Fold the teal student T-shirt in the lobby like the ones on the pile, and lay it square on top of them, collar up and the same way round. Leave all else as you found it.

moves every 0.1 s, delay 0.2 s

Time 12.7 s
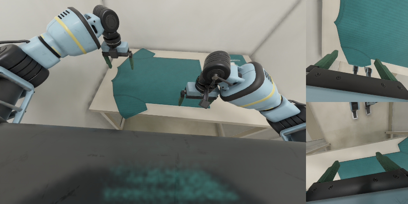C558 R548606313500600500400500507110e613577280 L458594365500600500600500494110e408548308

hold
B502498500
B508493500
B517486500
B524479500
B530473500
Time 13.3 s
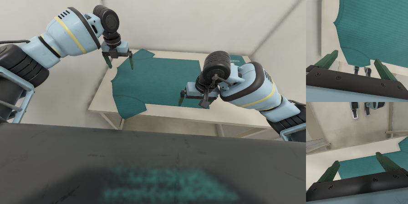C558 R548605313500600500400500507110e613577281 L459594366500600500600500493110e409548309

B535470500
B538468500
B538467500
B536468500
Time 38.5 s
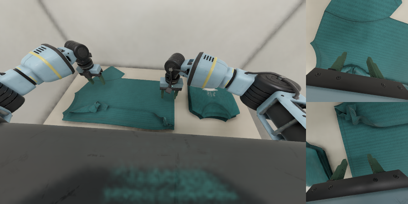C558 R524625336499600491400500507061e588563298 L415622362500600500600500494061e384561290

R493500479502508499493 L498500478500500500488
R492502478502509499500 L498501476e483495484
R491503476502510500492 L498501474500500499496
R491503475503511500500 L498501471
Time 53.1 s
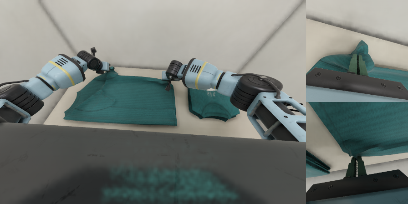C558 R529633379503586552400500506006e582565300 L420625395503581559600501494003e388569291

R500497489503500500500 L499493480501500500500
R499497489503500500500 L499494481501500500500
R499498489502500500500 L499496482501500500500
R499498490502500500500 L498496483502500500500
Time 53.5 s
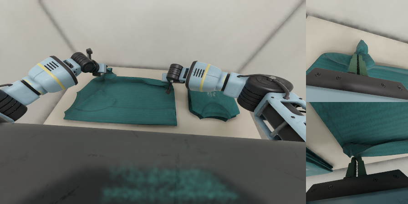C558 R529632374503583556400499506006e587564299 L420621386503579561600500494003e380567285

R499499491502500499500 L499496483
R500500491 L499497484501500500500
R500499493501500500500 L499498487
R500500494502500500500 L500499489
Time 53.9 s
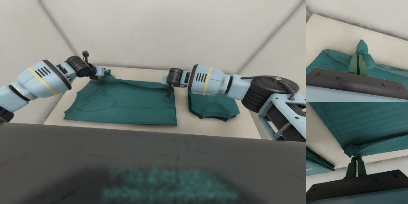C558 R529631370503581558400500506006e590564298 L419619378503578562600500494003e375566279

R499500496 L500500493
hold
hold
hold
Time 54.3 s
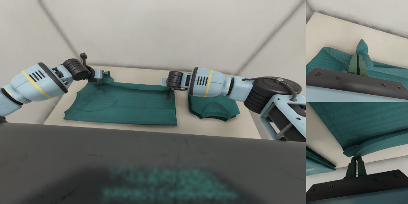C558 R529630368503580560400500506006e591565297 L419619374503578563600500494003e373566277

R500501500
hold
hold
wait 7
R500500498 L500500496501500500500
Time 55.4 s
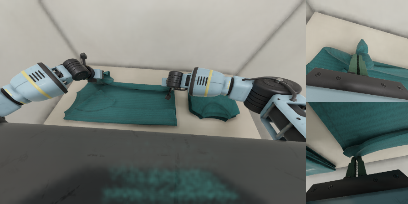C558 R529630368503580560400500506006e591565297 L419619374503578563600500494003e373566277

R500500496501500500500 L500501492
R500500494502500500500 L499501488502500500500
R500501493503500500500 L499502487
R500502493503500500500 L498504486502500500500
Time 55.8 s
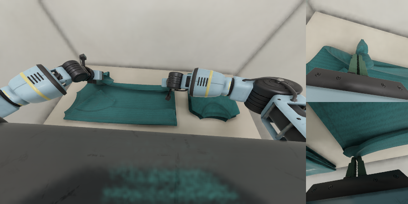C558 R528630366503579561400500505006e591565297 L419619371503577564600500494003e372566275

R499502492503500500500 L499504485
R499502492503500500500 L499505484502500500500
R500502492503500499500 L499506484
R500503492503500499500 L499508483502500500500
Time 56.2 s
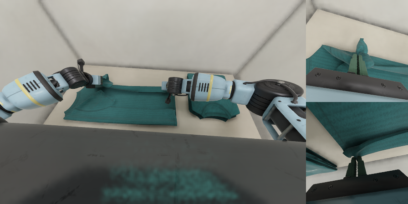C558 R528631363503576565400499505006e593567296 L418621365504575566600501494003e368566269

R500503492503500500500 L499509484
R499505491503500500500 L498511484501500499500
R499506492 L499512484501500499500e495498491
R499506492502500500495 L499513486502500500500e496499492
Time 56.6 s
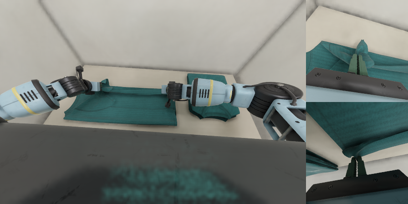C558 R528633359503573568400500505006e594569294 L418625357504573568600500494003e366566264

R500506493503501500500 L499512488
R500507494 L499513489
R499507495 L500513490
R500506496 L500513492
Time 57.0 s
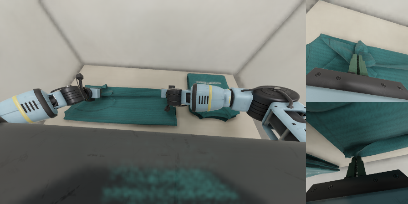C558 R528636356504571570400499506004e594571293 L417630352504572569600500494003e364566261

R500507496 L499512493
R500506497 L499511494
R499505498 L500508496
R500503499 L500505498
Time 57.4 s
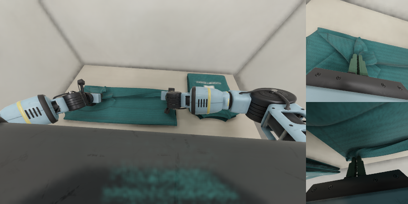C558 R528638354504571570400500506004e594573293 L417635348504572569600500494003e364568260

R500502499 L500502499
hold
hold
R500500500
hold
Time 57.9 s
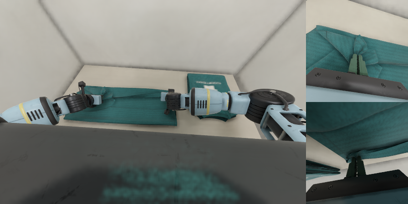C558 R528639354504571570400499506004e594573293 L417637348504572569600500494003e364568259

hold
R503500500500500500514 L500500500500500500515
R505500500500500500529 L500501500500500500530
R506500499
R505500499500500500516 L500501499500500500523
R505499499
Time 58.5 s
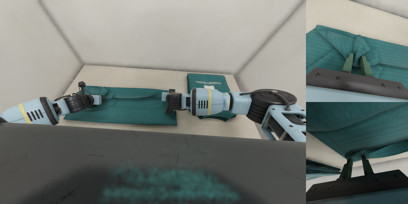C558 R529639354504571570400499506033e596573292 L417637348504572569600500494033e364568259

R504499499 L500500499
R503498498 L500499498
R501496497 L499497497
R500490495496500500500 L499492495498500500500
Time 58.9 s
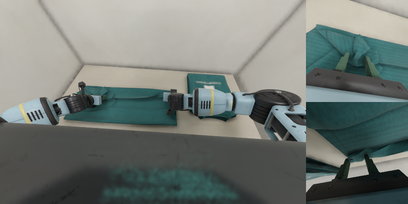C558 R531639353504571570400500506045e597573291 L417637347504572569600500494046e364568259

R499485493492499500503 L500487494495500500500
R499484494490499500500 L500484495492500501500
R500485497489498499495 L499484497491500501503
R498485501489496498500 L500485501490500501500
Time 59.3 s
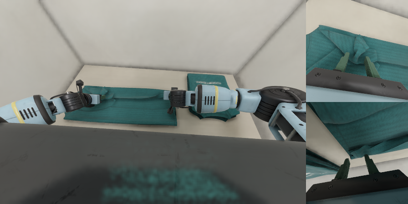C558 R531633350503577563400500505048e599568293 L417632345504577564600500494046e363564259

R496486505488494497491 L501487505489500501492
R493488509486492497500 L501488512487500500500
R492489512486492497495 L501489518487499500495
R491493513486492496500 L502491522487500501500
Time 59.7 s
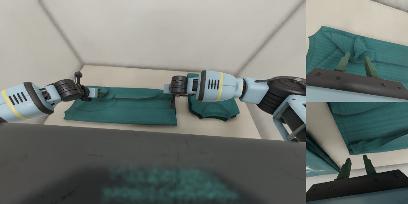C558 R529627352502588548400504496037e597560296 L417626347503586550600500494041e364562264

R492496513486491496494 L502493524486500501496e519501532
R492499512487489498500 L501497524487500501500e521500532
R492501512488488498495 L501500523488500501497
R493501512489489498500 L502502521489500501500
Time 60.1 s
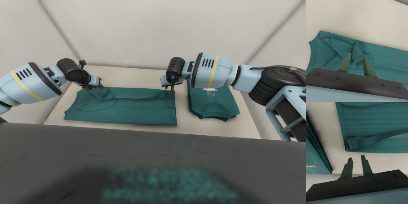C558 R526625358501596529402506480026e588556300 L418623358502595532600500494035e372563277

R493501512490490499496 L501502522490500501497
R494502510491490499500 L501503521491500501500
R495503509492491499497 L501504519491499501500
R496503509494492499500 L501504517493500501500
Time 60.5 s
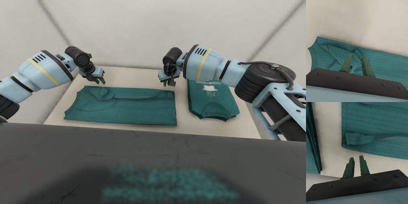C558 R523626363499599513407504464017e577557303 L418624367501599516600500494029e384564289

R496503507495494499500 L501504514495500500500
R497501504497497499500 L500503508497500500500
L500500503499500501503
R501500500
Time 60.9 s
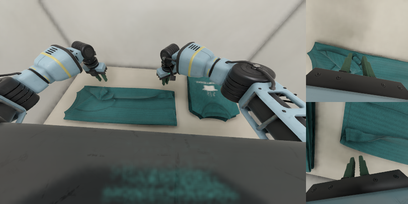C558 R521627366500600505410502455014e568557303 L419626373501600507600500494029e393564296

R501500500500500500500 L500500500500500500495
hold
hold
hold
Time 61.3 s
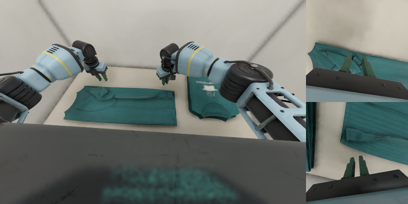C558 R521627366500600505411502455014e568557304 L419625373500600507600500494027e393564297

hold
R502501499500503500505 L499503499
R503503499500507500500 L499507499
R505505499500510501500 L498509500499500500500
R505506498500511501503 L498511500498500500500
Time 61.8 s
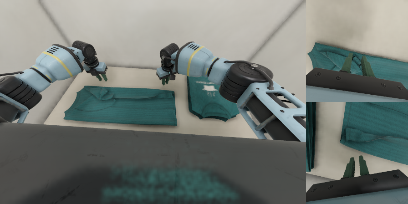C558 R521627366500600505409502458019e568558304 L418627373500600507600500494027e393565296

R505508498500513500500 L498512499498500500500
R504510498500514500503 L498513499
R504512498500514501500 L499513499499500500500
R504514497500513501500 L500513499
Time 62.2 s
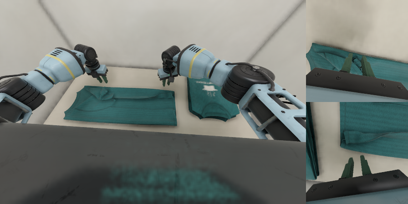C558 R523630365500600505403501476025e570559303 L417631373500600505600500494027e395567297

R503515497500513501500 L500512499
R502516497500512501500 L499512498
R501515498500510500500 L499510498
R500514498500508500500 L500508499
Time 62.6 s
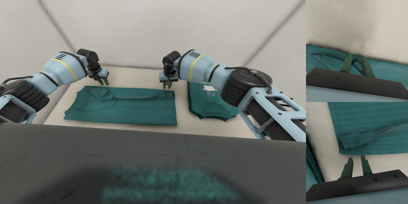C558 R525636364500600505400500496025e571563302 L417637372500600504600500494027e396569297

R500508499
R501503499500502500500
R500500500
hold
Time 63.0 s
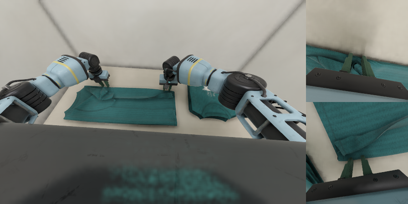C558 R525641363500600505400500506025e570565302 L417640372500600504600500494027e396570297

hold
R500500498 L499500495
R501500496 L499500491
R502500495 L498501488
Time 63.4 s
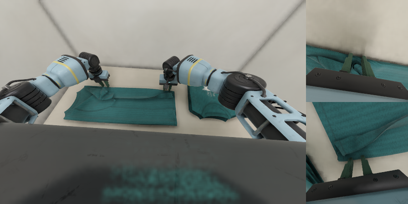C558 R525641363500600505400500506025e570565302 L417640371500600504600500494027e395570296

R501500494 L498501487e487498492
R501500493 L498500486e486497492
R501499493 L498499485
R502500493 L498500482
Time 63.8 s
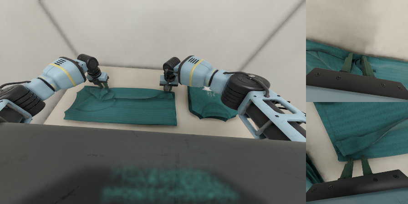C558 R525641361500600505400500506025e574565301 L416640366500600504600500494027e390570292

R502500493 L498500481
R502500492 L498500480
R502500491 L498500481
R501500491 L498500480
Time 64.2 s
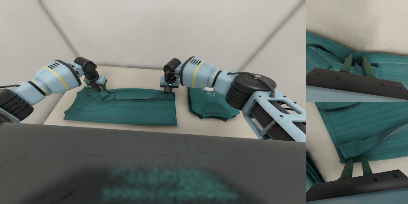C558 R526641357500600505400500506025e578565301 L416640358500600504600500494027e383570286

R501500491 L498500479
R501500491 L498500479
R502500492 L499501479
R502500492 L499500480
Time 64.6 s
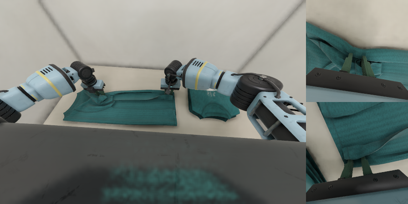C558 R527641353500600505400500506025e581565300 L415639349500600504600500494027e377569280

R501500492 L499500482
R501500492 L498500483
R501500493 L498500483
R501500494 L499500484
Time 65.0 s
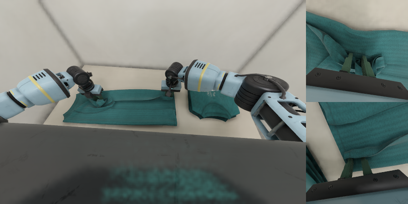C558 R527641350500600505400500506025e584565299 L414640341500600504600500494027e372568275

R501500494 L499500486
R501500495 L500500489
R500500496 L499500491e496494497
R500500497 L500500494
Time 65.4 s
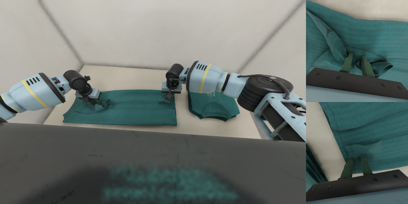C558 R528641347500600505400500506025e586565299 L414639334500600504600500494027e369566271

hold
hold
hold
hold
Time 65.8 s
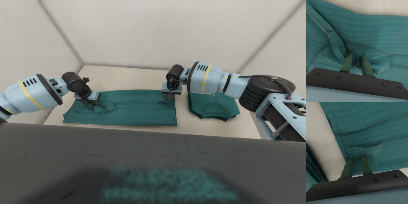C558 R528641346500600505400500506025e587564299 L414639332500600504600500494027e369565270

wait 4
R500497500 L500493500
R500493500 L500486501
R500490501 L500482503
R500490501 L500482504500500500505
R500489500 L501481507499500500500
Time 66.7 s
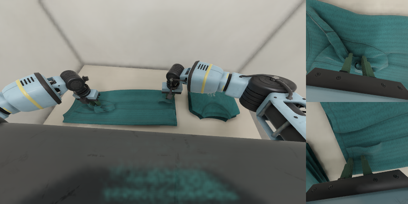C558 R528639346500600505400500506025e587563299 L414635332500600504600500494027e368563270

R500489500500500500505 L501482511498500500500
R500488502 L503483518498500500500
R499488503498500500500 L503485524497500501500
R498488505 L503488528497500501500
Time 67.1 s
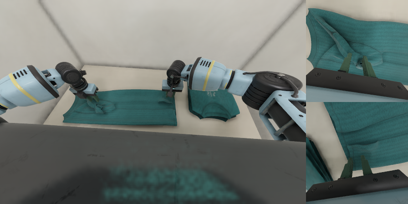C558 R528634346500600505400500506030e588561299 L414627336500600502600500494032e370562274

R497488507498500500503 L503492528497500500503
R497488509498500500500 L503495527497500500500
R497489509498500500500 L503496526497500500500
R498491509498500500500 L503497525497500501500
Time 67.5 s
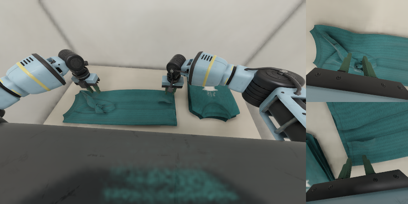C558 R527628349500600502400500506033e585558301 L415622348500600497600500494035e378563284

R497493509499500501505 L503498525498500501500
R498495509 L502498523498500500500
R498495509500500500500 L502499520498500500503
R498496508 L502499518498500501500
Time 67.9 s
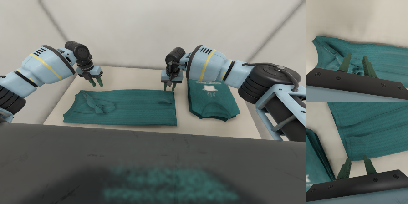C558 R526625353499600500400499506038e582557302 L417621359500600493600500494035e388563293

R499497507 L501500515
hold
R500499501500500500504 L500500502500500500500
hold
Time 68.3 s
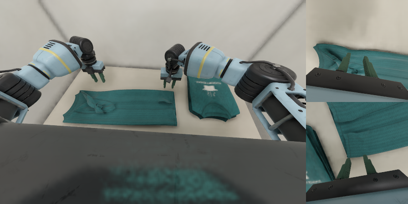C558 R525623356499600499400499506038e579556302 L417621367499600490600500494038e395562298

R500500500500500500497
hold
hold
L498501495501500500503
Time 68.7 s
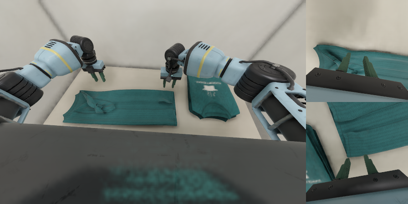C558 R525623356499600499400499506039e579556302 L417621367499599490600500494038e395562299

L496503490501500500506e486499491
L494504487502500500500
L494504486502500500504
L494507485502500500500
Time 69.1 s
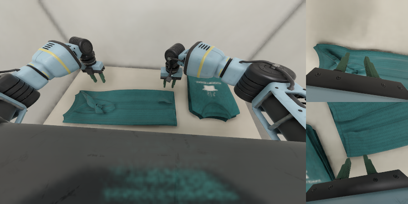C558 R525623356499600499400499506039e579556302 L416622364499600491600500494044e390562295

L494509484503500499505
L494510484503500499500
L494511486503499500500
L495513488502500500500
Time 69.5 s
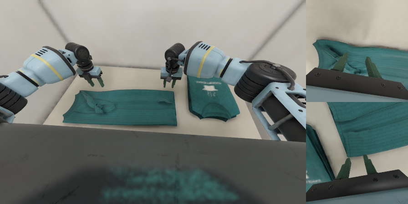C558 R525623356499600499400499506039e579556302 L413625357499600496600500494053e382564288

L496515488501500500504
L496516490
L496518492
L498518494
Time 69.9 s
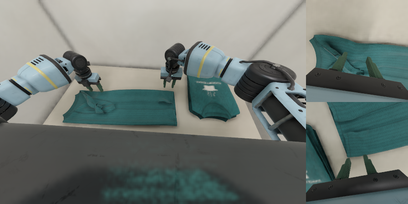C558 R525623356499600499400499506039e579556302 L411631351499600498600501494057e378566283

L499516497
L500513499
L501511499
L500507500
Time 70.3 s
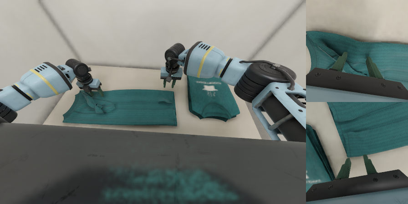C558 R525623356499600499400499506039e579556302 L410638349499600498600501495057e378569282

hold
hold
hold
hold
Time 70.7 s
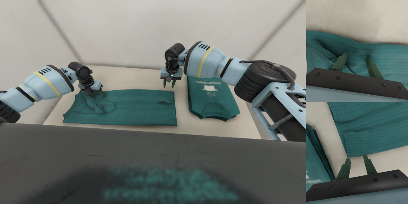C558 R525623356499600499400499506039e579556302 L411641349499600498600501495057e379569282

L500500502
L499501504
L499501506
L499500507
L499500508
L499500508
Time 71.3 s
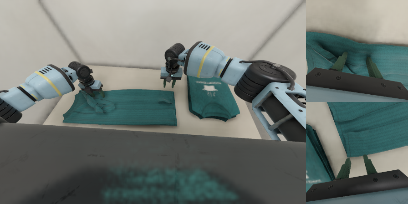C558 R525623356499600499400499506039e579556302 L410641351499600498600501495057e380570283

L499500508
L499500509
L499500509
L498500508
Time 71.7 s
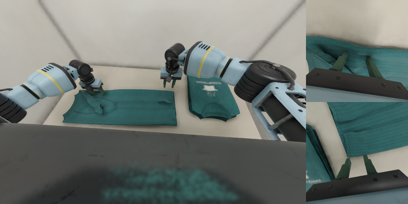C558 R525623356499600499400499506039e579556302 L410641355499600498600501495057e383570286

L499500506
L500500504
L499500503
hold
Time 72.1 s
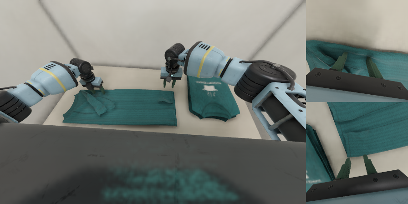C558 R525623356499600499400499506039e579556302 L409641358499600498600500494057e385570288

hold
hold
L499500501
L498500503
L497500505
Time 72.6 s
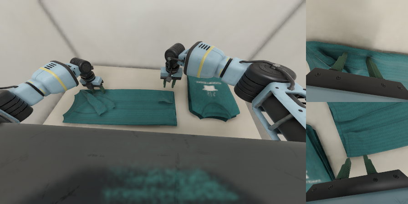C558 R525623356499600499400499506039e579556302 L409641358499600498600501494057e385570288

L496500506
L496500506
L495500506
L495500507
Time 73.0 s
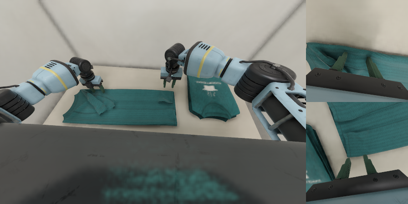C558 R525623356499600499400499506039e579556302 L408641361499600498600501495057e386570289

L496500506
L496501505
L497500504
L499495502e499494502
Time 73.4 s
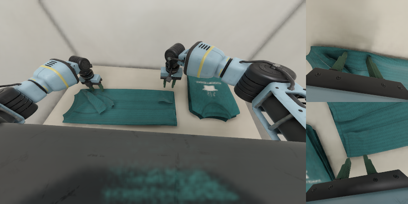C558 R525623356499600499400499506039e579556302 L406641363499600498600500494057e388570291

L499490501
L499486501
L501485500
L503484501
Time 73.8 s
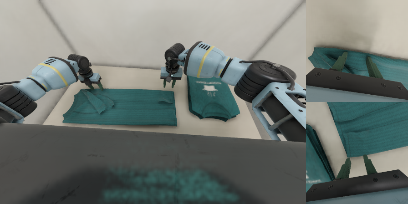C558 R525623356499600499400499506039e579556302 L405638364499600498600501495057e388567291

L504484502500500500503
L507485502
L510485502500500500495
L515486502
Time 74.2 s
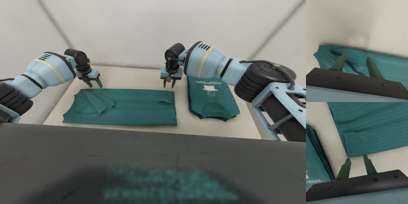C558 R525623356499600499400499506039e579556302 L406631365499600499600501494060e387565292

L517487502
L518490502
L518491503
L517494502
